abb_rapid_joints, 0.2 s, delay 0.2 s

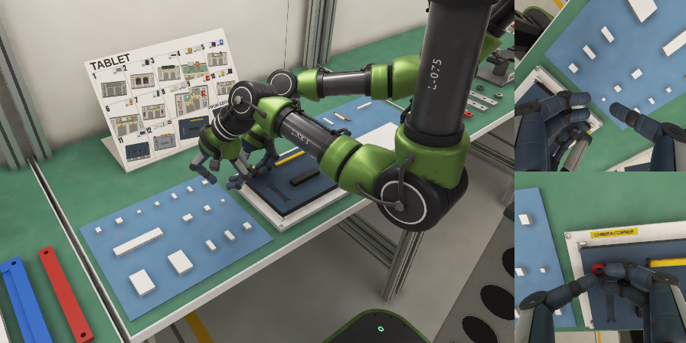R joints -40 22 57 38 -56 114, 466 181 42, 0 3 -100, 0 -100 -3, 6, tips 0 -13 129, 12 14 132, -12 6 129. L joints 8 -14 109 -25 -64 -140, 422 310 101, 0 0 -100, 72 69 0, 23, tips 0 20 129, 12 -20 130, -12 -20 131. Torso joints 814. Base. Camera -182 676 722, 61 -47 -64, -60 -80 2
T_ROB_R: MoveAbsJ [-40.1,21.5,57.3,38.2,-55.5,114.1], vmax, fine, tool0;
T_ROB_R: g_MoveTo 5.6;
T_ROB_R: Set_thumb [0.0,-12.6,129.4];
T_ROB_R: Set_index [11.5,14.0,132.0];
T_ROB_R: Set_middle [-11.5,6.2,129.2];
T_ROB_L: MoveAbsJ [7.8,-13.7,109.5,-24.7,-63.7,-139.6], vmax, fine, tool0;
T_ROB_L: g_MoveTo 23.1;
T_ROB_L: Set_thumb [0.0,20.4,129.1];
T_ROB_L: Set_index [11.5,-19.9,130.3];
T_ROB_L: Set_middle [-11.5,-19.7,130.5];
Set_torso [813.9];
Set_base [0.0,0.0,0.0];

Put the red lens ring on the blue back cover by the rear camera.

T_ROB_R: MoveAbsJ [-40.0,21.8,56.0,38.9,-54.6,113.1], vmax, fine, tool0;
T_ROB_R: g_MoveTo 0.0;
T_ROB_R: Set_thumb [0.0,-8.6,127.3];
T_ROB_R: Set_index [11.5,8.4,129.3];
T_ROB_R: Set_middle [-11.5,7.1,129.6];
T_ROB_L: Set_thumb [0.0,21.1,128.9];
T_ROB_L: Set_index [11.5,-20.0,130.2];
T_ROB_L: Set_middle [-11.5,-19.8,130.4];
Set_base [0.0,-0.1,0.0];
